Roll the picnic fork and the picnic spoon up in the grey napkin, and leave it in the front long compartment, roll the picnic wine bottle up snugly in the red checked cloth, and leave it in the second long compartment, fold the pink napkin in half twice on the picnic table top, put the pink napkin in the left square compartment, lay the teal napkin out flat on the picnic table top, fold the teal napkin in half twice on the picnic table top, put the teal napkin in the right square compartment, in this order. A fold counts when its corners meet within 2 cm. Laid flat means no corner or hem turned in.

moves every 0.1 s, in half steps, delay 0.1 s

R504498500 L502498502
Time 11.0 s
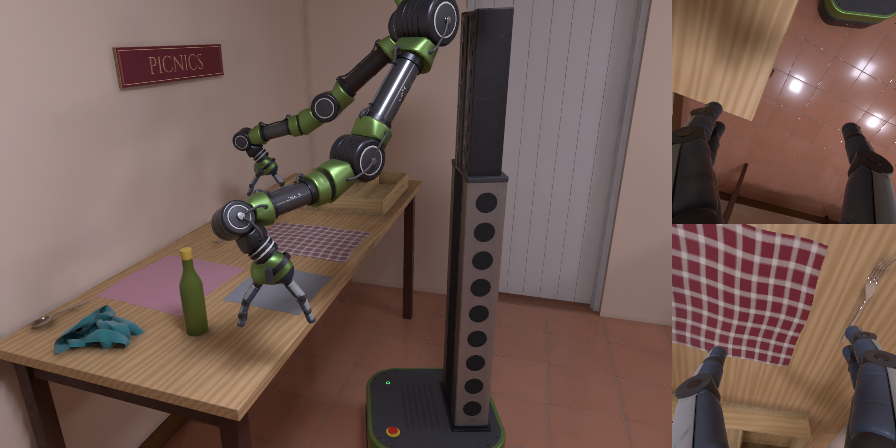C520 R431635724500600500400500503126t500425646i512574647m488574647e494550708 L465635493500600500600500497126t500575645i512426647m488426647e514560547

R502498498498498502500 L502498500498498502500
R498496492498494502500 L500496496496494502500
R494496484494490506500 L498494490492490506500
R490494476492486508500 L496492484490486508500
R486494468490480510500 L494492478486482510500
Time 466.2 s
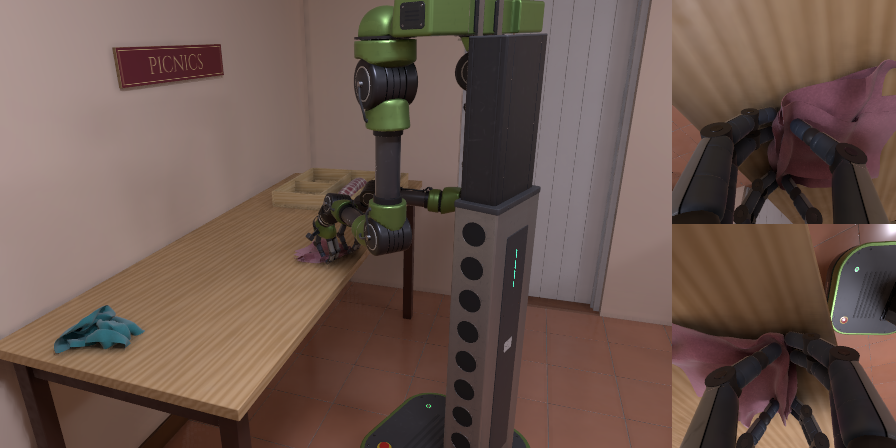C520 R508673677486599499577510437003t500490644i512509646m488512645e611614639 L488672657502599513431492572010t500513644i512486645m488487646e532614557

Rt500506498 Li500505499
Ri500495498 Lm500504499
Rm500496499 Lt500498500i500502500m500503500
Lt500500501i500500501m500501500
Rt500505498 Lt500501501m500500501
Lt500499501i500501500m500501500
Lt500499500
hold
Lt500498499i500502499m500502499
Lt500497499i500503499m500503499
Rt500507498i500493498m500495498 L500500500t500495498i500505498m500505498
R500494502t500510496i500491497m500492497 L498494500t500497499i500503499m500503499
R498486504498502500500i500491496 L498488502498500500500t500495499i500504499m500504499
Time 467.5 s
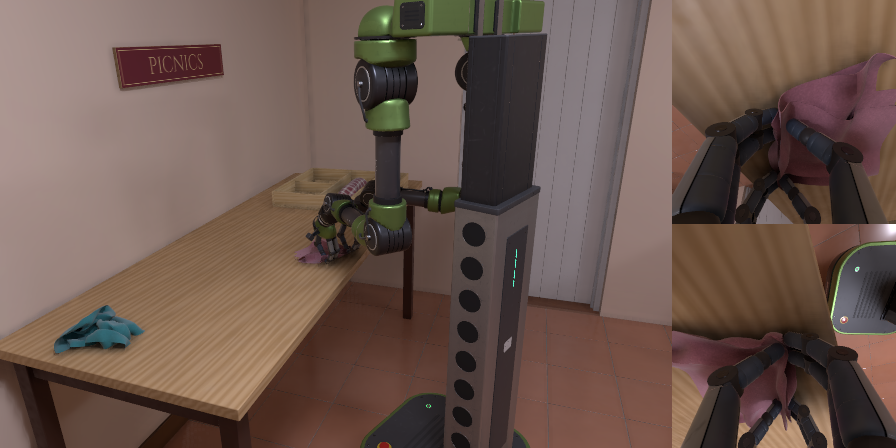C520 R508673677486599498577510437000t500492643i512508646m488510645e611613639 L488672657502599513432491572004t500511644i512489645m488490646e532614557

R496476506t500510495i500490496m500491497 L496476504t500497499i500502499m500503499
R494468508498504498500 L492466508498502500500t500497499
R492458510 L490458508500504500500t500497499i500503499m500503499
R490452512498504498500 L486454510500504500500
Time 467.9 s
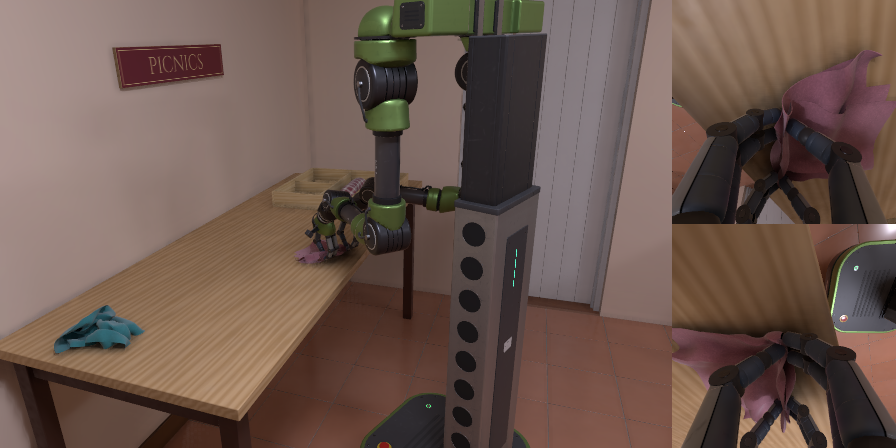C520 R507669678487599498577509436000t500493643i512507645m488509645e609614640 L487668658502599512432492573003t500510644i512489645m488490645e531614559

R488448514498502498500t500510495 L486450510
R486446514 L484448512
R484448514 L484448514498500500500
R482446514 L484448514t500497499
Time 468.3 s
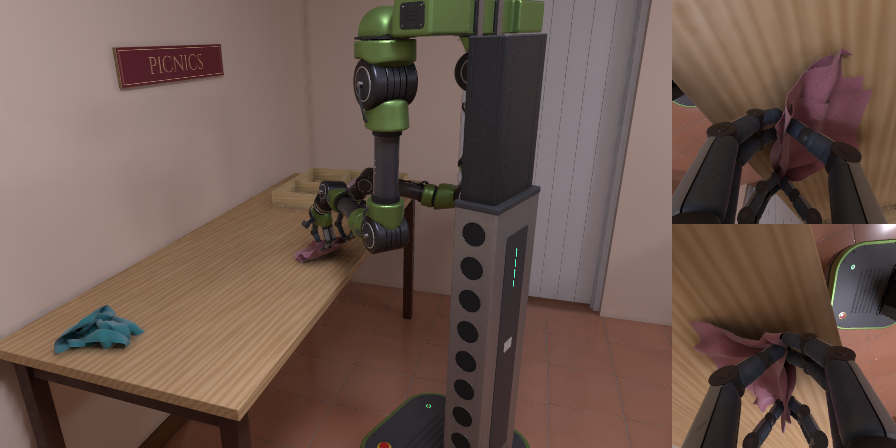C520 R505660680488599497576507435000t500493643i512507645m488509645e605614641 L485660660502599512433492574002t500510644i512490645m488491645e530614562

R480448516 L484446516498500498500
R478448516500498498500 L482446516
R478448516 L480448516
R480450516 L480450518
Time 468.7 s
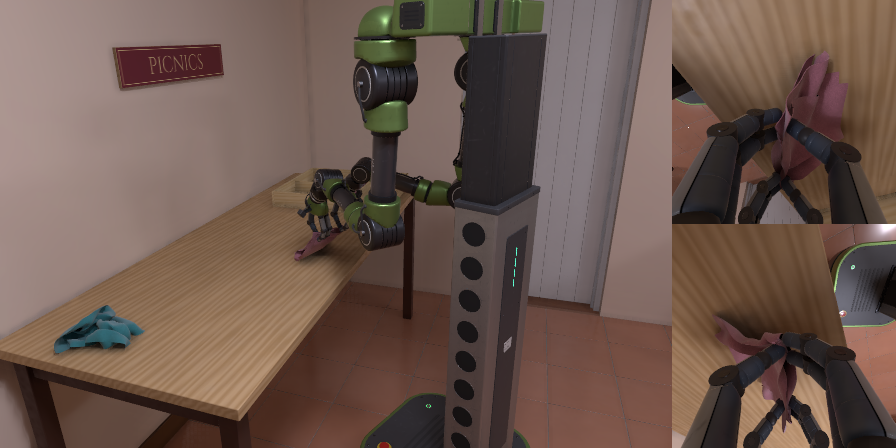C520 R501652683488599496576507436000t500493643i512507645m488509645e600613643 L482652663503599512433493574002t500509644i512490645m488491645e527613567

R480450518 L480450518
R480450518498500500500 L480450520
R480448518 L480450520498498500500
R480448518 L480452520
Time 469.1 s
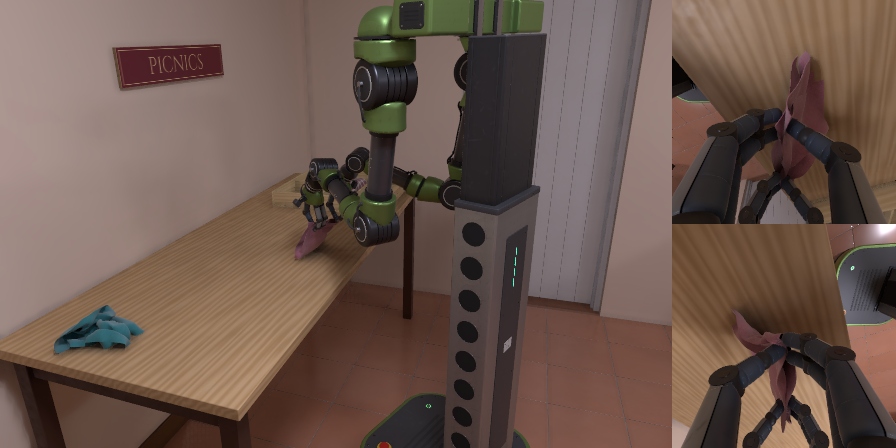C520 R498644686489599496576506436000t500493643i512507645m488509645e594613646 L478644666503599511433494574002t500509644i512490645m488491645e524613573

R480450520500500498500 L480452520498500498500
R478452520 L478452520
R478452520 L476450520
R478452518498500498500 L476450520
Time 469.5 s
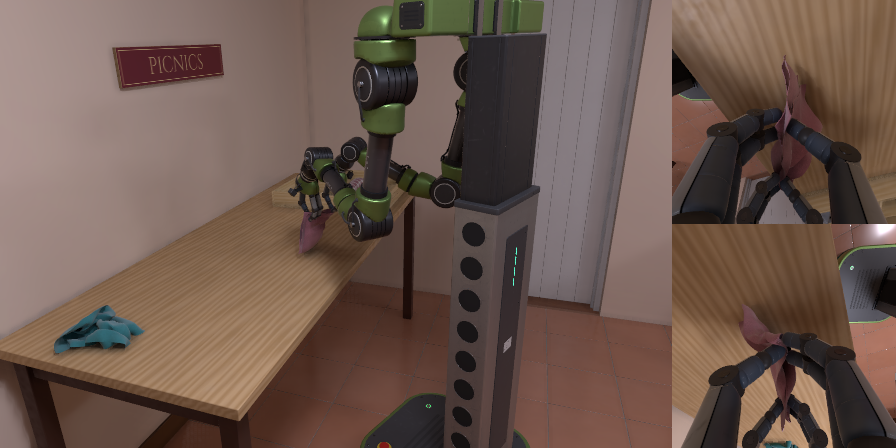C520 R494636690489599496576505436000t500493643i512507645m488509645e587611649 L474636670504599510433495574002t500509644i512490645m488491645e520611580

R480454518 L480456518
R482460516 L482462518
R486470514 L486470514
R490476510 L490476510
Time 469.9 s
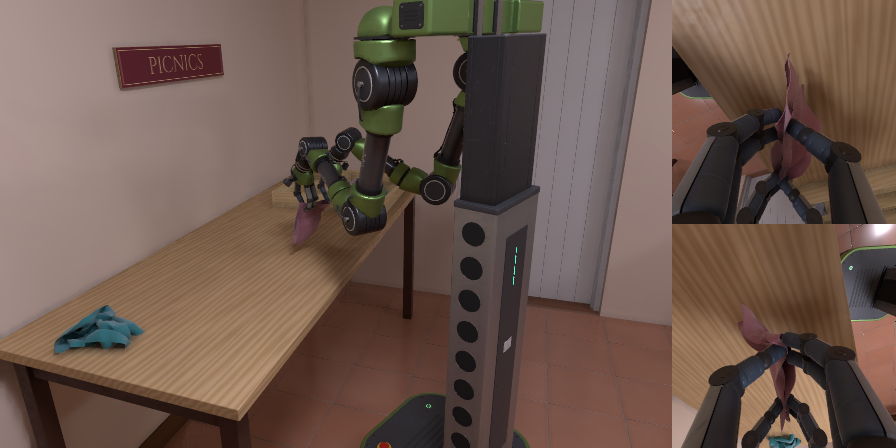C520 R490629693490599495577504436000t500493643i512507645m488509645e581610652 L471629673504599510433495574002t500509644i512490645m488491645e517609585

R496486506 L496484504500500498500
hold
hold
hold
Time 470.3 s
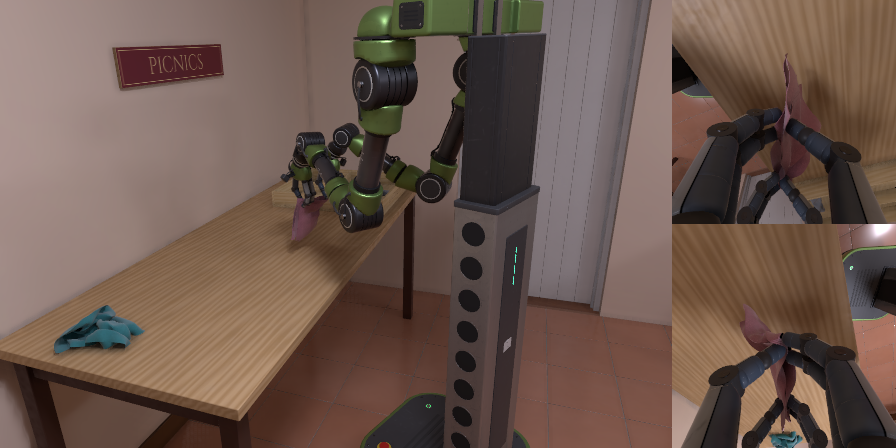C520 R489627694490599495577504436000t500493643i512507645m488509645e579609653 L470627674505599510433496574002t500509644i512490645m488491645e516609587

hold
hold
hold
L502498500
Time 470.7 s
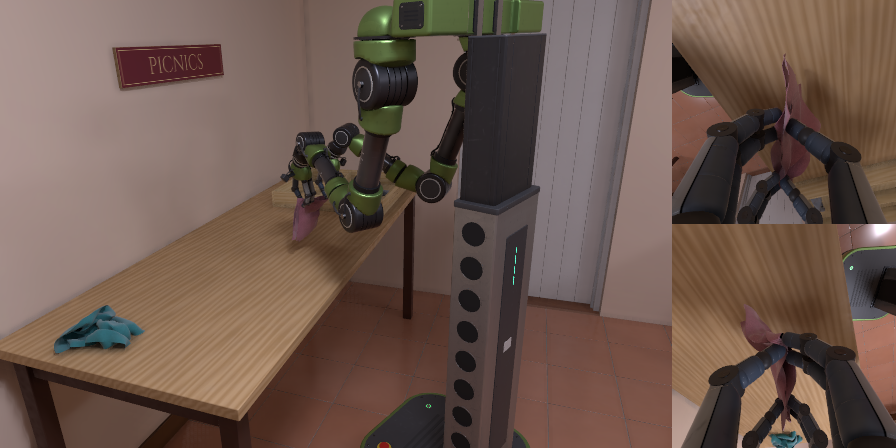C520 R489627694490599495577504436000t500493643i512507645m488509645e579609653 L470627674505599510433496574002t500509644i512490645m488491645e516609587

hold
hold
R498504504502500502500 L498504502502500502500
R492510508504500504500 L494510504502498504500
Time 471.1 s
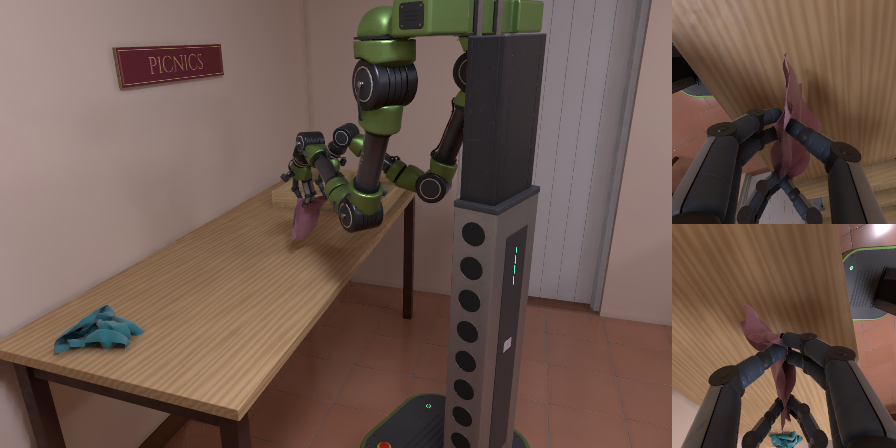C520 R489627694490599495577505436000t500493643i512507645m488509645e579609653 L470627675505599510433496574002t500509644i512490645m488491645e516609587

R488522512506500506500 L492522506506498508500
R488530512508500508500 L492530508508498510500
R494538506510502510500 L496540502510498512500
R502542498510502512500 L504544496510498512500
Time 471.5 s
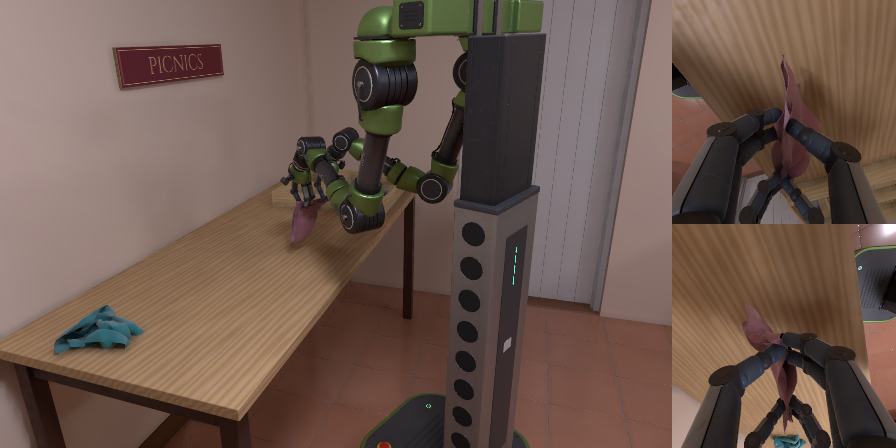C520 R487631697486599499576510436000t500493643i512507645m488509645e581610652 L468631676500599514432490573002t500509644i512490645m488491645e518610584

R512546488510502512500 L512546488510500512500
R518546484510500512500 L518546482510500512500
R522544480510500510500 L520546480510498510500
R522544478510502508500 L522546478508498510500
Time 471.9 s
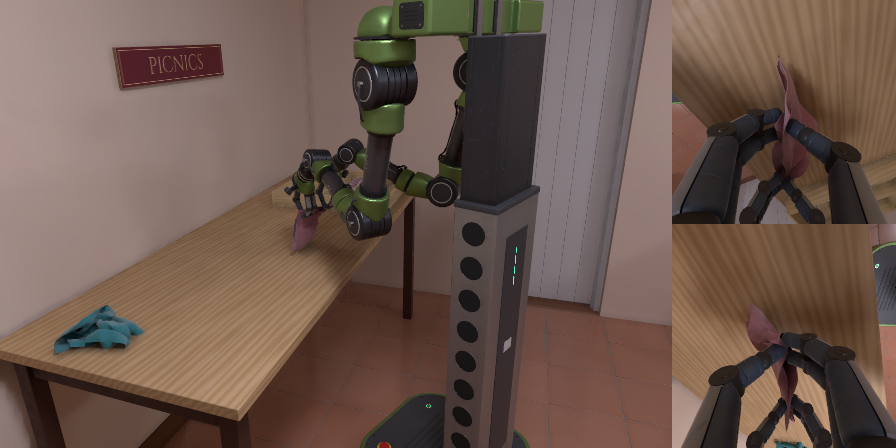C520 R489639695480598505575518436000t500493643i512507645m488509645e589612648 L470639674494598520433481571002t500509644i512490645m488491645e522612576

R522542478508502508500 L522544478508498508500
R524542478508502508500 L524542476508500508500
R528542476506500508500 L524542474508500508500
R530542474508500508500 L526542474508500508500
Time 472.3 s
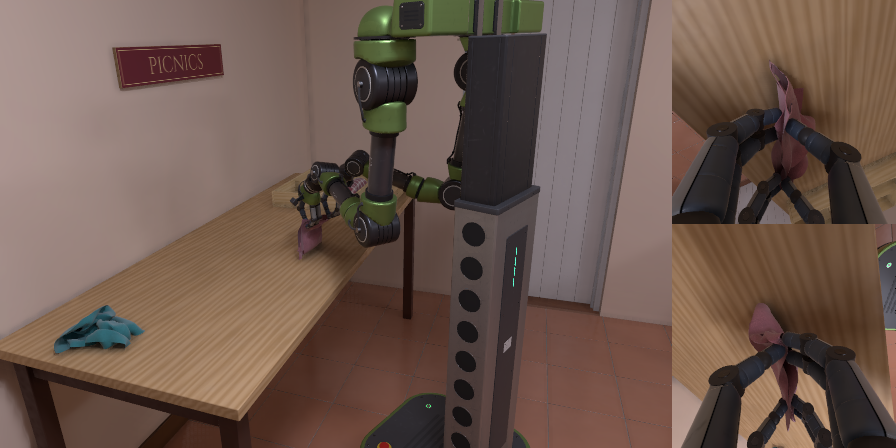C520 R493646691476597509573524436000t500493643i512507645m488509645e598613644 L473647671489596524433475570002t500509644i512490645m488491645e527613568

R530542474506500508500 L528542474506498508500
R530542476506502508500 L528540474506498506500
R528540478506502508500 L528540476506498506500
R528540476508502508500 L528540476508500508500
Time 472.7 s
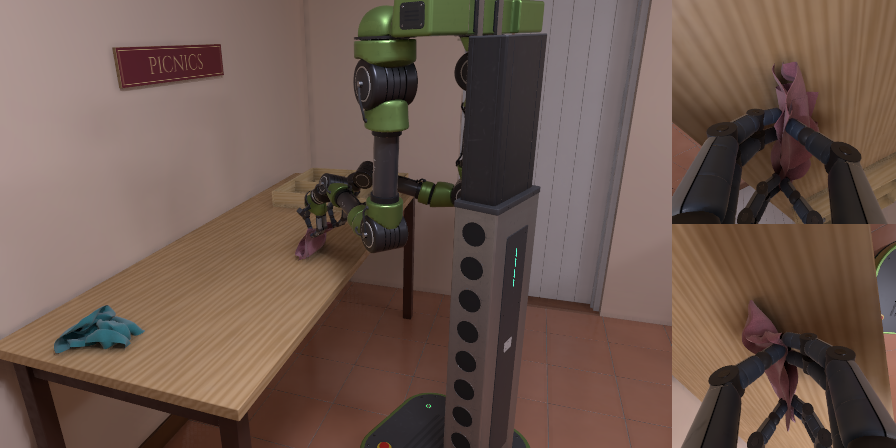C520 R497653687472595513572530437000t500493643i512507645m488509645e607614640 L478654667485595528434470568002t500509644i512490645m488491645e530614560

R526540476508500508500 L528540474508500508500
R526540474508500506500 L528540474508500508500
R524540474506500508500 L526538474508500508500
R526540476506500508500 L526540476506500508500
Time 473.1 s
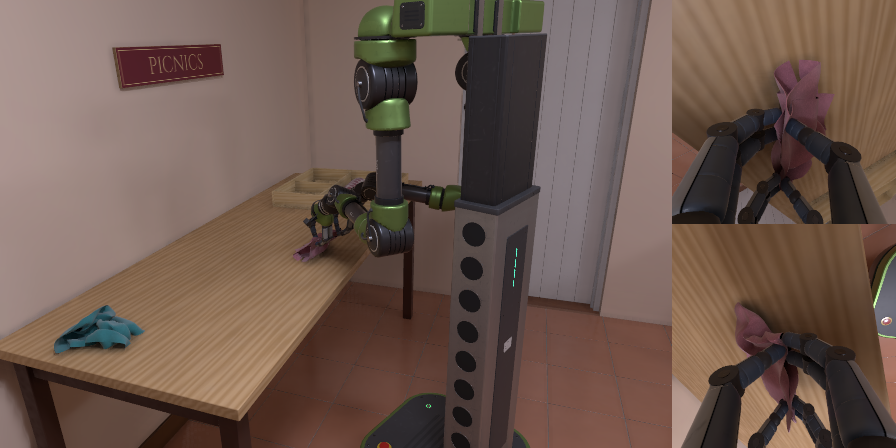C520 R501660683468593517570536438000t500493643i512507645m488509645e614613638 L482660663481593532435464567002t500509644i512490645m488491645e533613552

R526540476506502506500 L524540476506498506500
R524538478506502506500 L524538478506498506500
R520532482 L520532480
R516524486504500504500 L516524486
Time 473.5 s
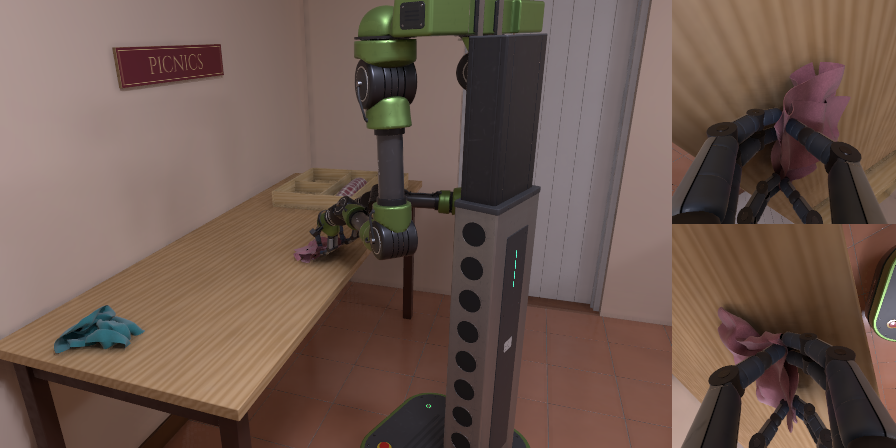C520 R505666680465591521568540439000t500493643i512507645m488509645e619613637 L486667659477591534436460565002t500509644i512490645m488491645e534613547

L510514490502500502500
R506506496
hold
hold
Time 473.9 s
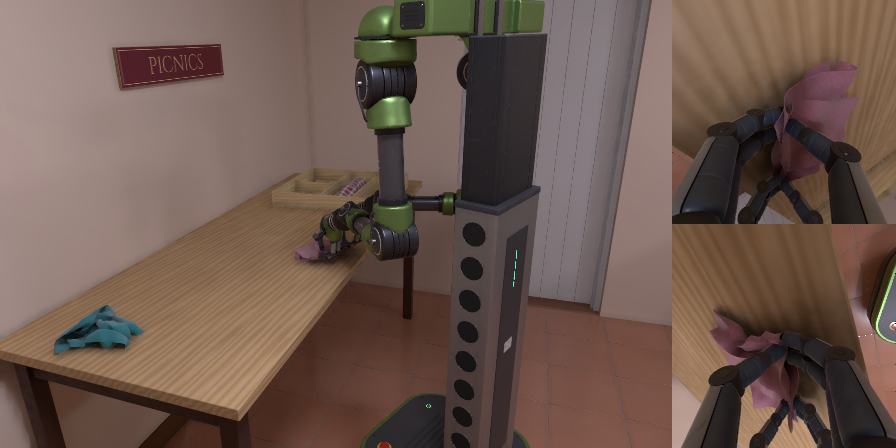C520 R506668679464591521568541439000t500493643i512507645m488509645e621612637 L487669658477591535436458565002t500509644i512490645m488491645e535612545

hold
R502500498t500508497i500493497m500494498 Lt500499500i500501500m500501500
R502500496t500497500i500503500m500503500 Lt500506501i500495501m500494501
R504500494t500486502i500514501m500512501 Lt500513501i500488501m500487501
R504498492t500482502i500517501m500515501 L502498496t500515501i500487501m500486501
R506498492t500484502i500515501m500513501 L504496496
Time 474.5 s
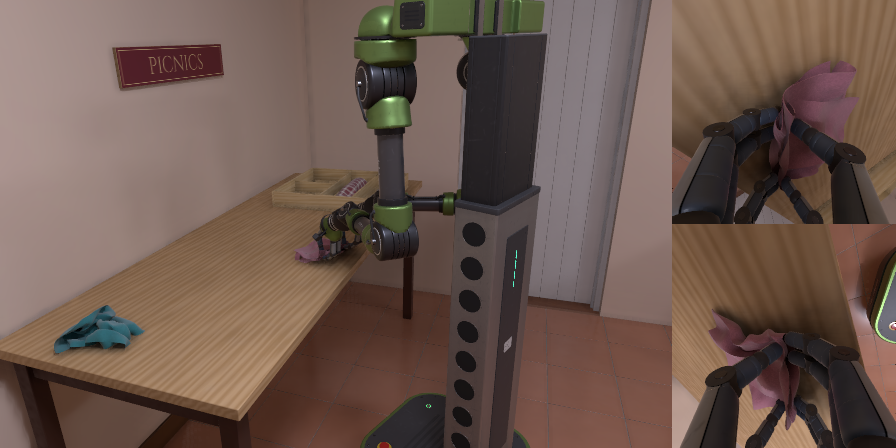C520 R506668678464591521568541439017t500483645i512516646m488517646e621612637 L487669658477591535436458565022t500520645i512481646m488481647e535612545

R506496494 L504496494
R508492494498500498500t500497500 L504490494498502498500
R510484496 L504484494i500499500m500499500
R510472498496500496500 L504470494498502496500
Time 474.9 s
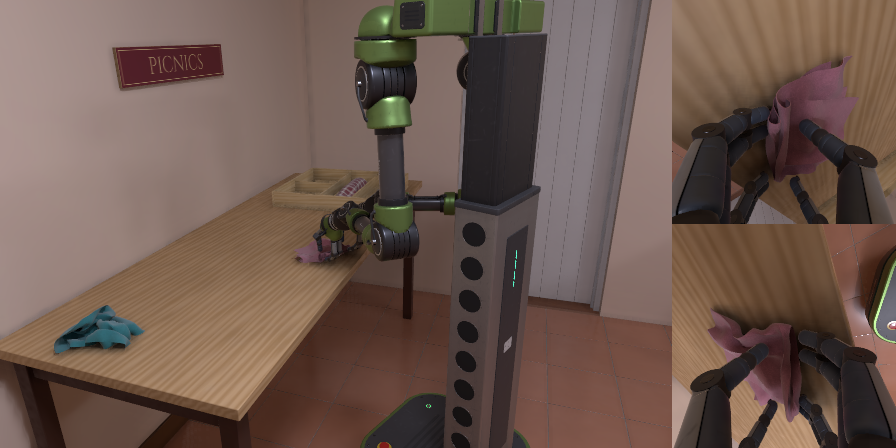C520 R507667678465591521568540439033t500474645i512524647m488524646e622612637 L487667657477591535436459565032t500526645i512476647m488476647e535612544

R510462502496500496500 L502462492496500496500
R508456506494502494500 L498456492494498494500
R504456510492504492500 L492456492492496492500
R500454516492506490500 L484456496490494490500
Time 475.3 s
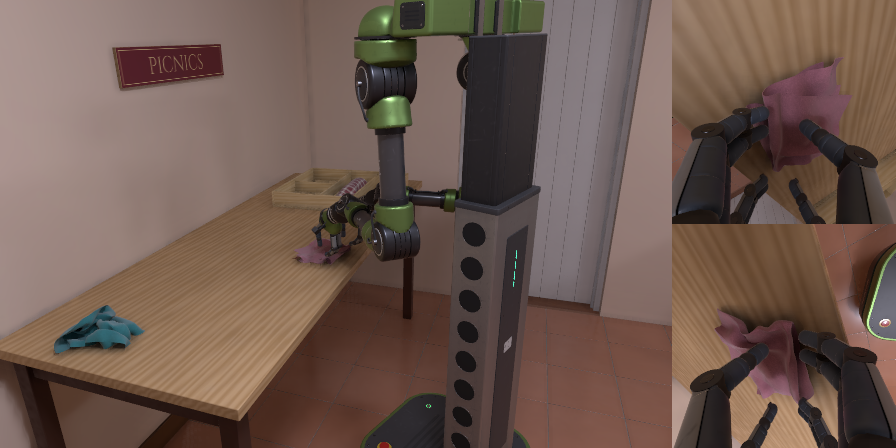C520 R508661678468593518569536437033t500474645i512524647m488524646e622612637 L487661656480593532434463566033t500526645i512476647m488476647e535612544

R496454524492506488500 L476458500490492490500
R494456532490508488500 L464458504490492490500
R490458542490508488500 L456458507490492490500
R489458550490508488500 L448458511488492490500
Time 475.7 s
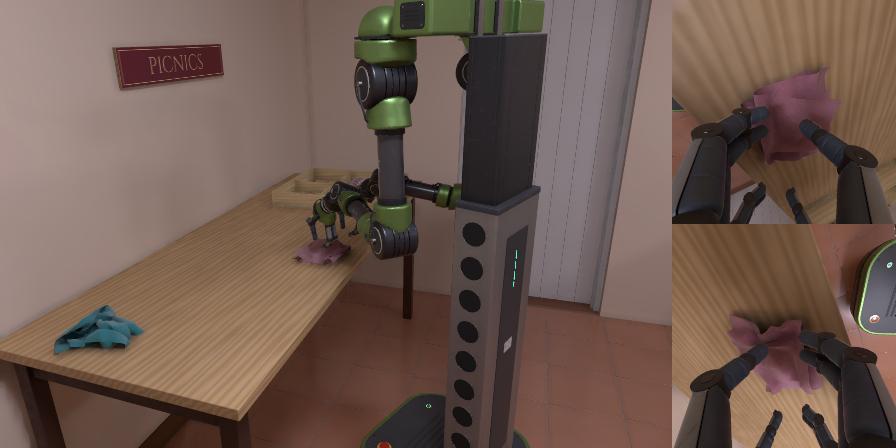C520 R508654683474596514568528432033t500474645i512524647m488524646e616613638 L481654656484595526429471565033t500526645i512476647m488476647e534613551

R487456558492508488500 L442458511488492490500
R485458562492508490500 L438460513488492490500
R485460562492508490500 L438460511490494490500
R487466552494506492500 L446466509492494494500
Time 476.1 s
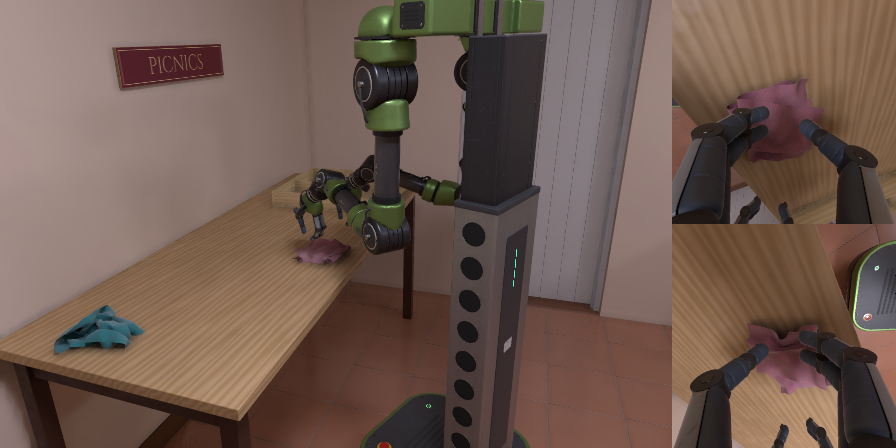C520 R505647693481598510566520428033t500474645i512524647m488524646e605614641 L471648658489598519425480563033t500526645i512476647m488476647e529614562

R490474540496504494500 L458474506494496496500
R494484524498502496500 L476484502
L488490500
hold
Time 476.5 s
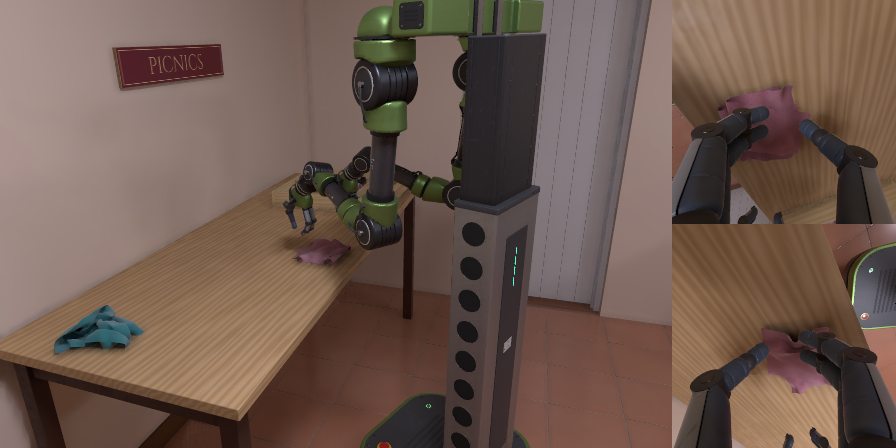C520 R504644699484598508566517426033t500474645i512524647m488524646e599613644 L466645659491598516424483563033t500526645i512476647m488476647e526613567

hold
hold
hold
B501505496
B502515489
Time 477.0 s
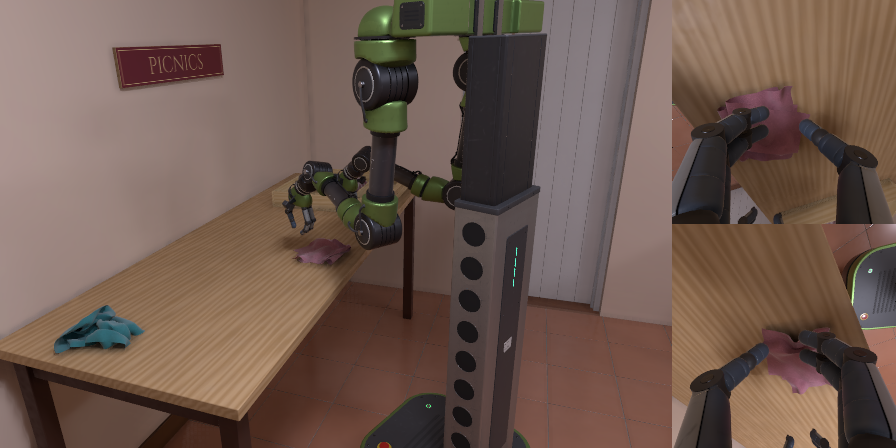C520 R504644699484598508566517426033t500474645i512524647m488524646e599613643 L466644659491598516424483563033t500526645i512476647m488476647e526613567

B504527481
B505537474
B507545468
B508552463
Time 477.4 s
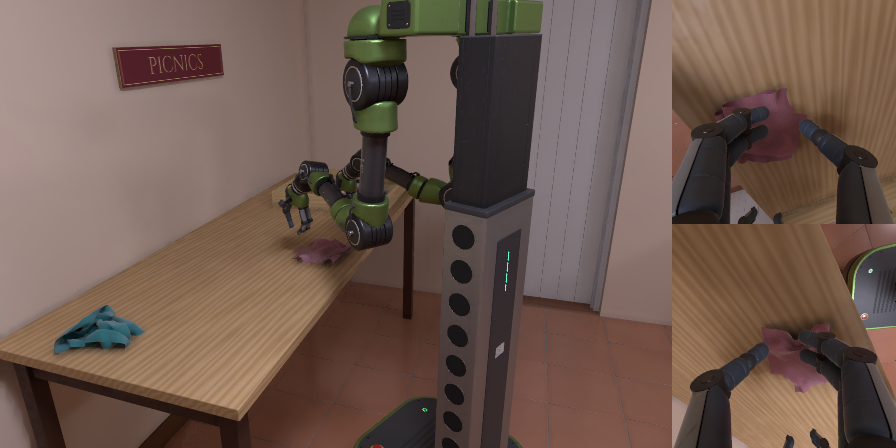C520 R501644696484598509561517422033t500474645i512524647m488524646e591613633 L461644659492598516428483567033t500526645i512476647m488476647e512613562

B509558459
B510562456
B511564454
B511564454
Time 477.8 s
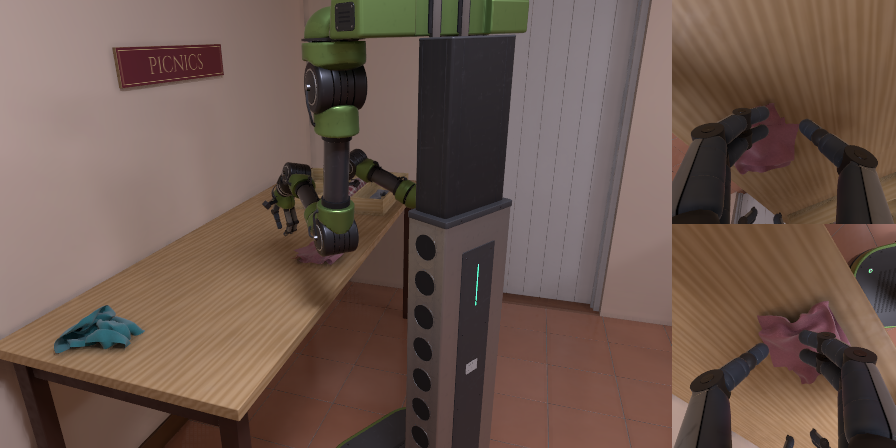C520 R495644690486598511550517415033t500474645i512524647m488524646e575613615 L450644658494598517437483576033t500526645i512476647m488476647e488613555

B510562455
B510558458
B509552462
B507545468
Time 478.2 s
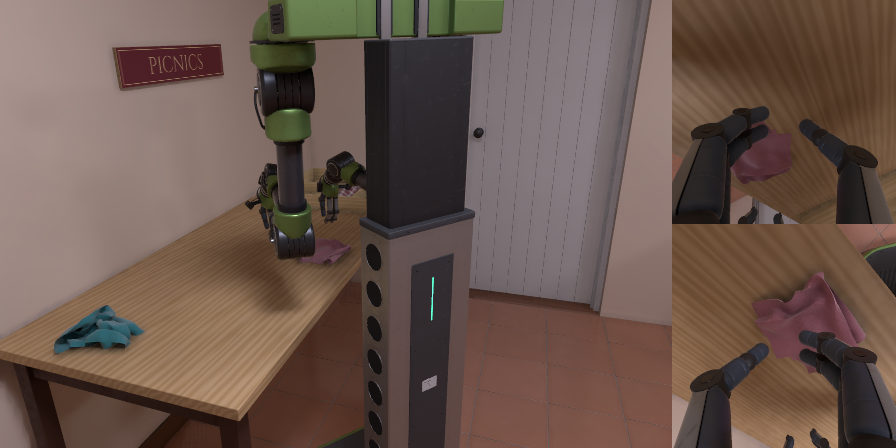C520 R487644684488598513539517409033t500474645i512524647m488524646e558613601 L438644659496598518448483584033t500526645i512476647m488476647e464613552

L506498502500500500500 B505537474
B504527480
B502517488
L506498500
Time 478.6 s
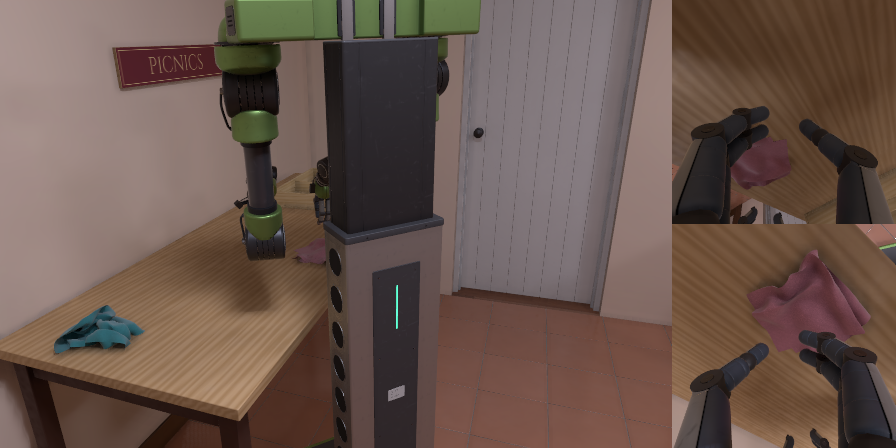C520 R482644682489598514532517407033t500474645i512524647m488524646e549613594 L432644660498598518454483587033t500526645i512476647m488476647e452613552

hold
hold
hold
hold
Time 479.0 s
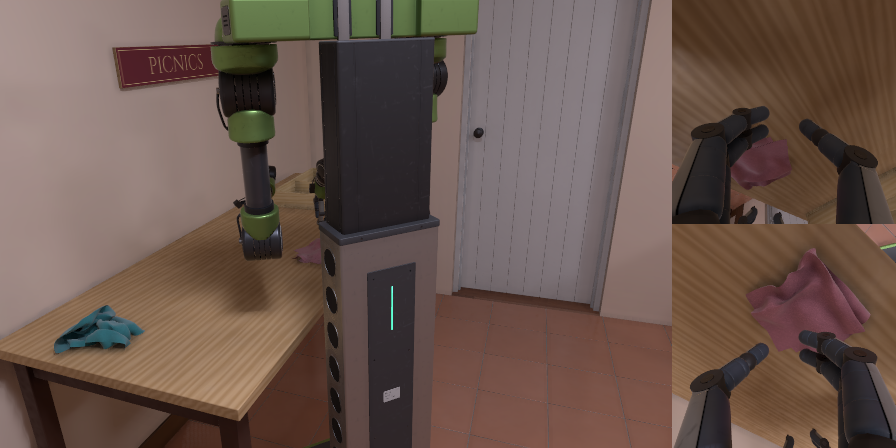C520 R483644682488598514531517407033t500474645i512524647m488524646e549613594 L433644661498598518454483587033t500526645i512476647m488476647e452613552

hold
hold
hold
hold
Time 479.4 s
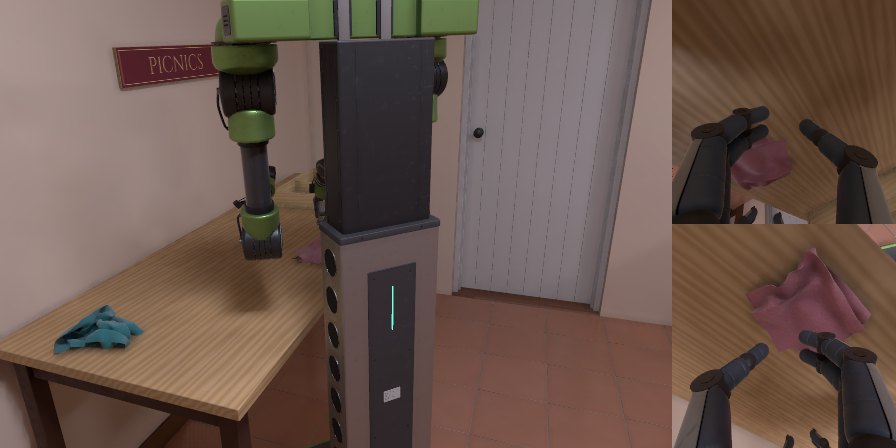C520 R482644682489598514532517407033t500474645i512524647m488524646e549613594 L432644660498598518454483587033t500526645i512476647m488476647e452613552

R500498496500504500500i500499500 L500498496500498500500
R496498494500508502500t500504499i500496499m500497499 L496500494500496498500
R492498492498516502500t500502500i500498500m500498500 L490500490500492498500
R490500488498522504500t500505499i500496499m500496499 L488500488500490496500
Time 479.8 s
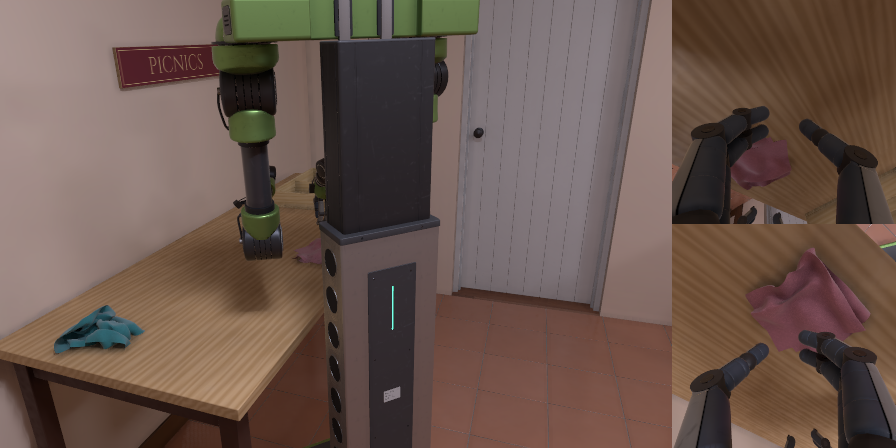C520 R482644681488598514529517406030t500476645i512523646m488523646e549613594 L432644660498598518453483587033t500526645i512476647m488476647e452613551

R488500486496528504500t500499500i500501500m500501500 L484500484500486496500
R486502482496534504500t500499501m500500501 L480502482500484494500
R484502482496538506500i500501501m500501501 L478502480500482494500
R484504480496540506500 L478504480500480494500
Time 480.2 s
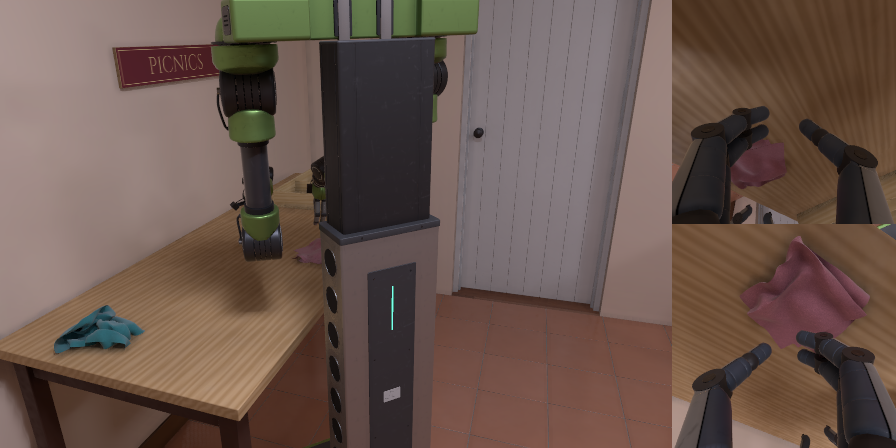C520 R480644679488598514513515402029t500476645i512522646m488523646e547613595 L429645658499598518446485583033t500526645i512476647m488476647e452613550

R482506480496542506500 L476504478500480494500
R480508480494542506500 L476504478500480494500
R480508480494542506500 L476502478500480494500
R480508482496542506500 L476502478500480494500
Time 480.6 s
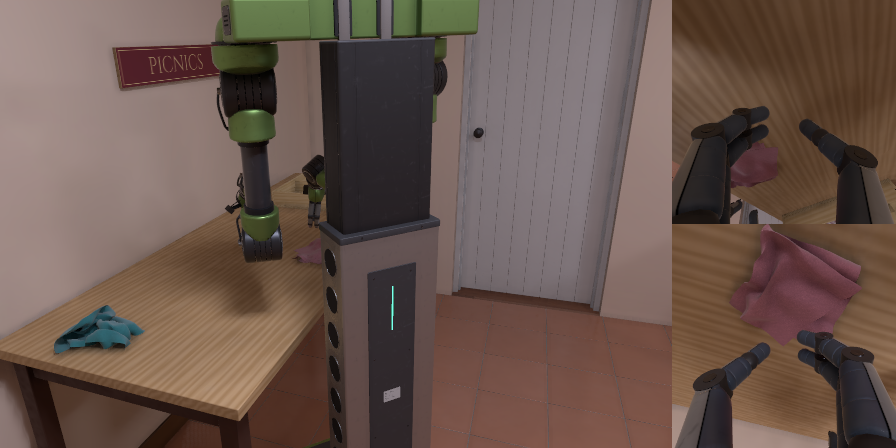C520 R477646676488598514488512401029t500476646i512522647m488523647e545613596 L425646655501598518436487576033t500526645i512476647m488476647e452614549

R482508482496542504500 L476502478500478494500
R482510482496542504500 L478502478500478494500
R482510482494542506500 L476502480498480494500
R482510482494542506500 L476502480498480494500
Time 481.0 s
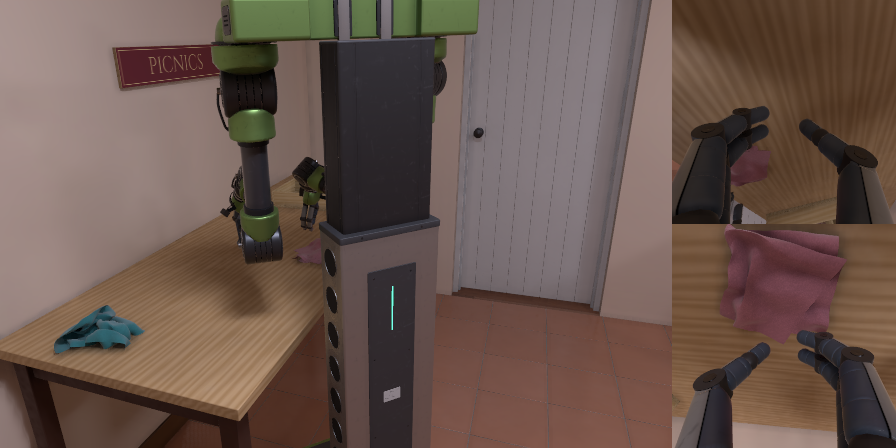C520 R474647674488598514464509407029t500476646i512522647m488523647e541612598 L421646651503598518427489568033t500526645i512476647m488476647e452614548

R482510484494542506500 L476502480500480492500
R482512484494542506500 L476502478500480492500
R484516484492542506500 L476502478500480494500
R484516484492542506500 L476502478500480494500
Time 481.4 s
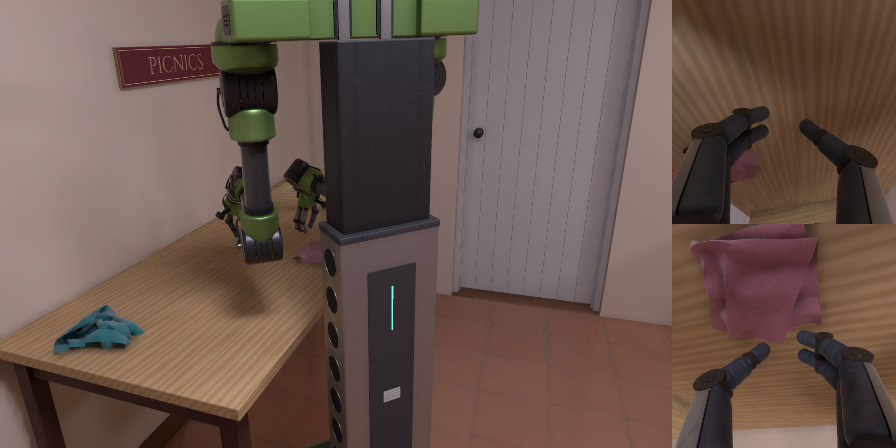C520 R470650671488598514443505418029t500476646i512522647m488523647e536611601 L417647648505598518419493559033t500526645i512476647m488476647e452614547

R484520484492542506500 L476504480500480494500
R482520484492540506500 L476504480500480494500
R482524484492540506500 L478504480498480494500
R484524486492540508500 L478502478498478494500
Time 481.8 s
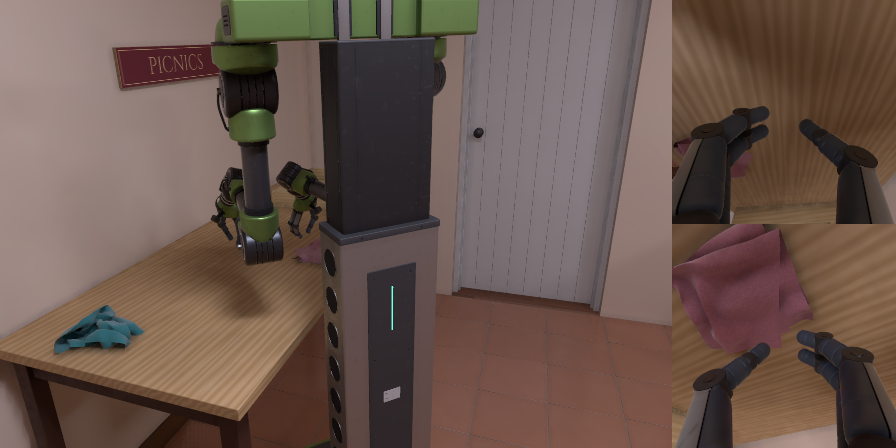C520 R467653669488598512425499434029t500476646i512522647m488523647e532610603 L412648645507598519413496549033t500526645i512476647m488476647e452614547

R484526486492542508500 L478502478500480494500
R484526486492542508500 L478502478500480494500
R484526486492540506500 L478502480500480494500
R484528486492538506500 L478502482500480494500
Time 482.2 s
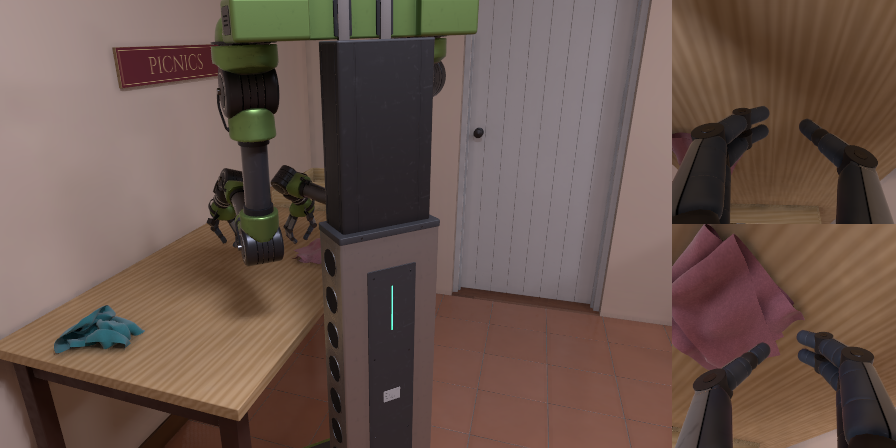C520 R464658666486598511411493454029t500476646i512522647m488523647e528609605 L408648642508598519408500538033t500526645i512476647m488476647e452614546

R486526488492534506500 L480502482500482494500
R488522490494530506500 L484502484500486496500
R492516492496524504500 L488502488500490496500
R496512492496518502500 L492500490498492498500
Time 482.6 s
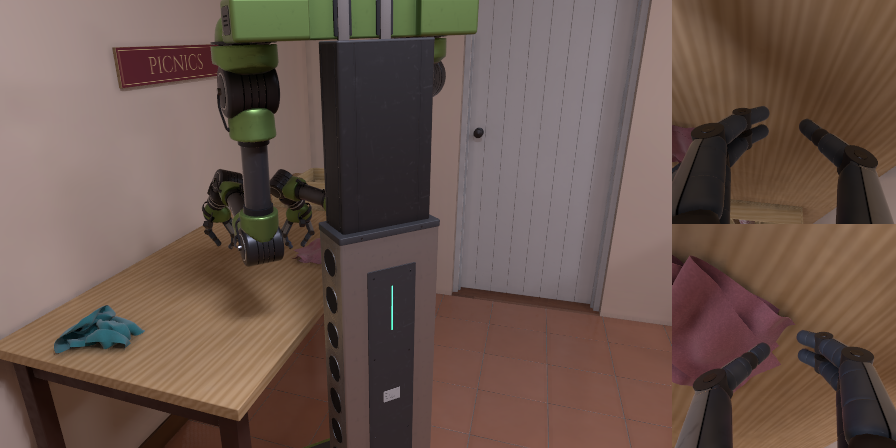C520 R461662665485598510405488473029t500476646i512522647m488523647e525607607 L405649639509597520404503529033t500526645i512476647m488476647e452614546

L496500494
hold
L502500498500498500500
L502498498
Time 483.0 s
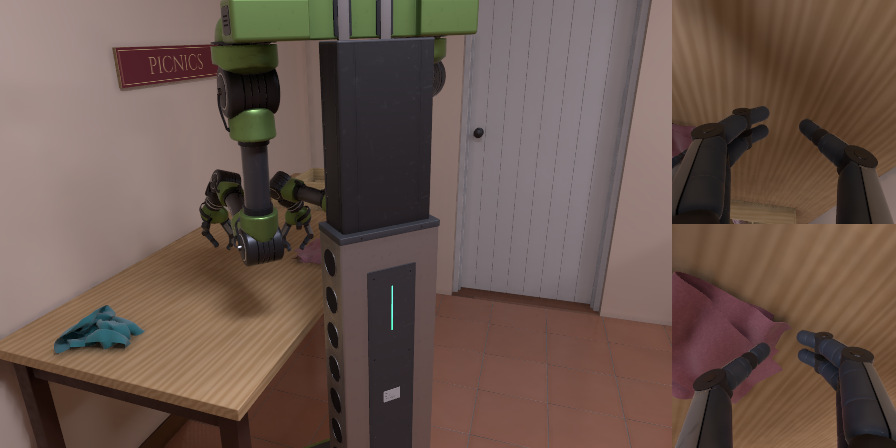C520 R461663664485598510403487478029t500476646i512522647m488523647e525607607 L404649638510598520404504526033t500526645i512476647m488476647e451614547

hold
hold
R502506500
R502514500502500498500
R502522502502500496500
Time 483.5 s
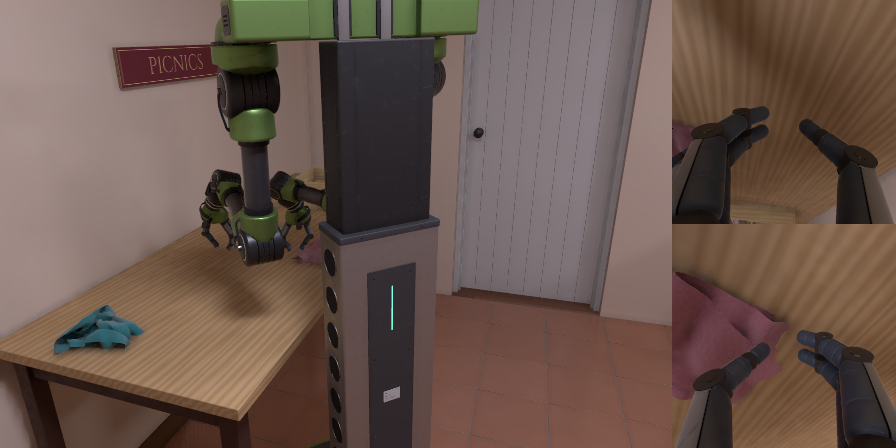C520 R461664664485598510403487478029t500476646i512522647m488523647e524607607 L404649638510598520403504526033t500526645i512476647m488476647e451614547

R502526500502500494500
R504528500502500492500
R504530500502500492500
R502528502502500492500
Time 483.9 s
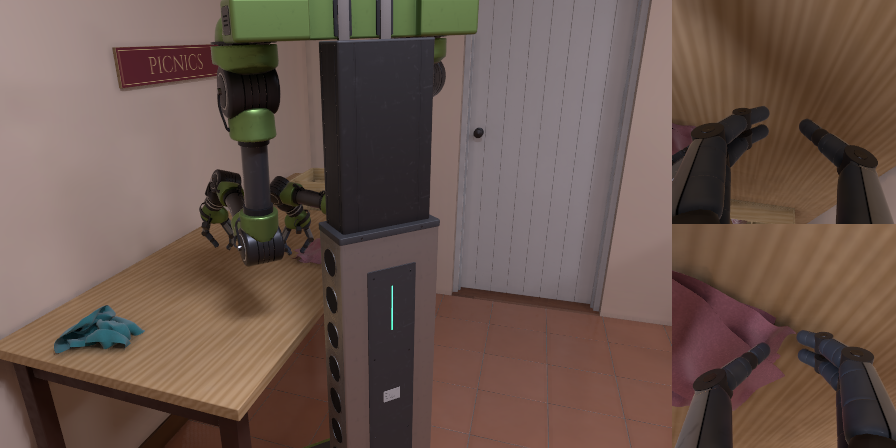C520 R461668664489599511403491478029t500476646i512522647m488523647e523606608 L404649638510598520403504526033t500526645i512476647m488476647e451614547

R502522502502500494500
R502514500
hold
hold
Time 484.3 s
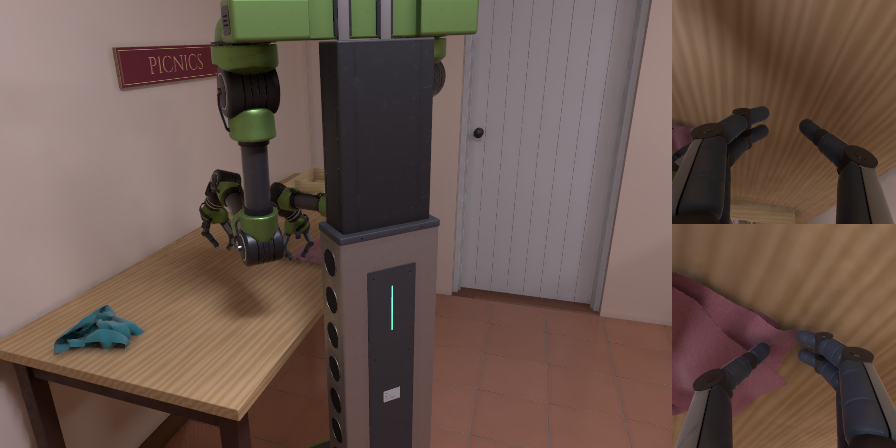C520 R461672665492599512402495478029t500476646i512522647m488523647e521606609 L404649638510598520404504526033t500526645i512476647m488476647e451614547

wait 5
R502502500
Rt500500499
hold
hold
hold
R502500498
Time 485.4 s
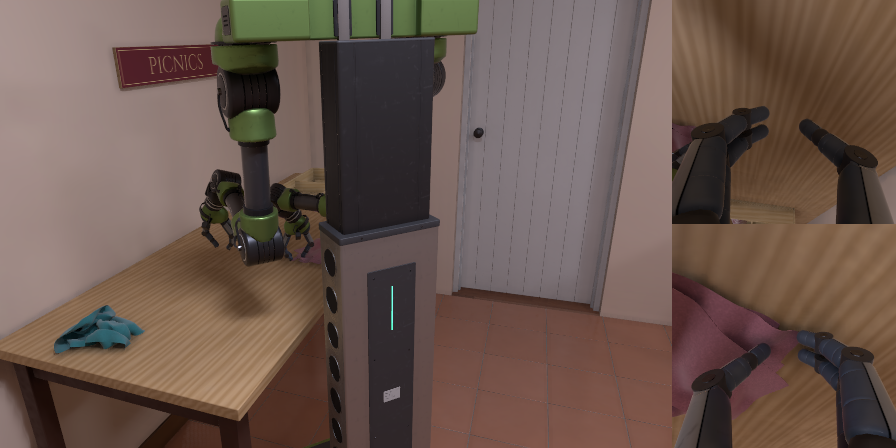C520 R461672665492599512402495478029t500477645i512522647m488523647e521606609 L404649638510598520404504526033t500526645i512476647m488476647e451614547

Rt500500501
Rt500503501i500494500m500495500
hold
Rt500504501i500494500m500495500
Rt500505500i500494500m500494500
Rt500505500i500494500m500495500
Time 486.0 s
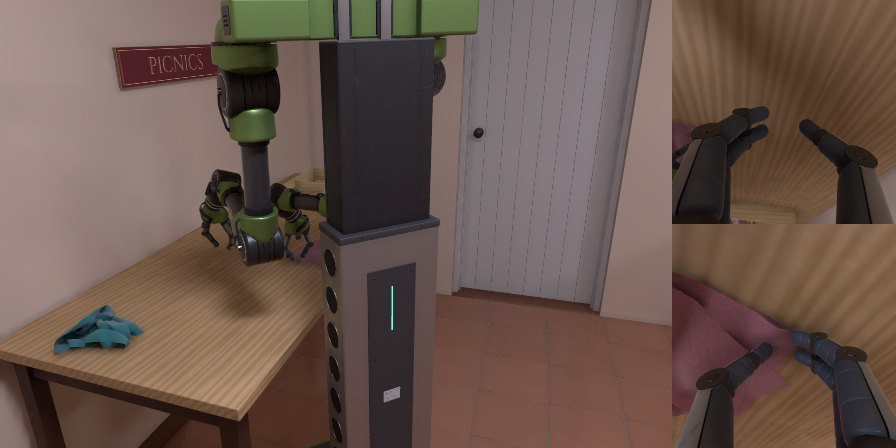C520 R461672665492599512402495478019t500481646i512516647m488517647e521606609 L404649638510598520404504526033t500526645i512476647m488476647e451614547

Rt500505500i500494500m500494500
Rt500505500i500494500m500494500
Rt500505500i500494500m500494500
Rt500505500i500494500m500494500
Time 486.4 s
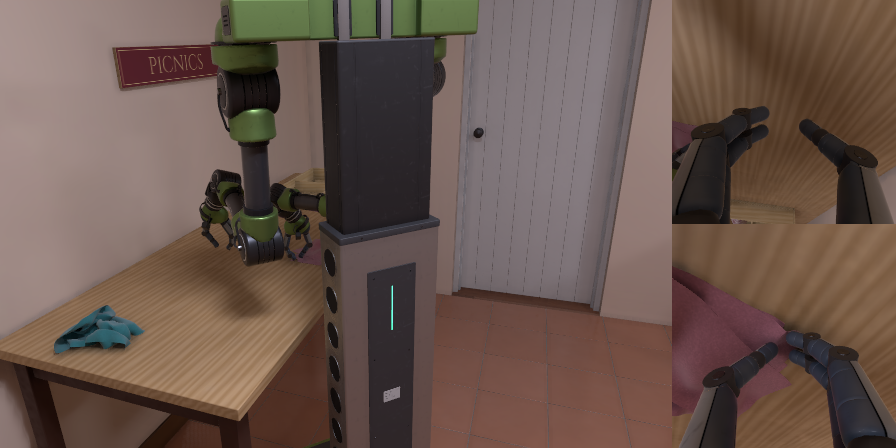C520 R461672665492599512402495478006t500486645i512509647m488510647e521606609 L404649638510598520404504526033t500526645i512476647m488476647e451614547

Rt500505500i500494500m500494500
Rt500505500i500494499m500494499
Rt500505500i500494499m500494499
Rt500505500m500495500
